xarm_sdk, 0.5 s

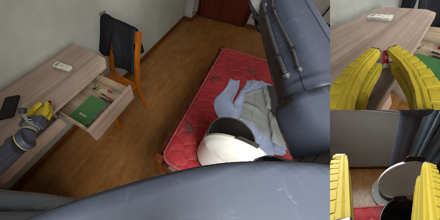R 183 -490 440, -60 76 -23, 79 62 -1, 110. L 709 489 182, 97 -16 -17, -16 -99 0, 10. Camera 88 -18 848, 53 -14 -84, -26 -97 0
right.set_servo_cartesian([182.8, -490.5, 439.5, -178.6, -76.5, 126.8])
right.set_gripper_position(849)
left.set_servo_cartesian([709.0, 489.3, 181.5, 178.9, -80.0, -8.2])
left.set_gripper_position(79)

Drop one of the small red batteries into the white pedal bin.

left.set_servo_cartesian([704.2, 471.8, 183.3, 180.2, -78.7, -9.2])
left.set_gripper_position(50)
